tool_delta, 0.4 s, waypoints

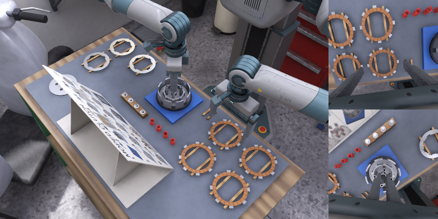R 30 810 702, 0 100 0, 6 0 100, 15. L 209 835 546, 0 100 0, -67 0 75, 128. Camera 909, 0 81 59, 100 1 0

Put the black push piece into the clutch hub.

R500499511500500500485 L500500500
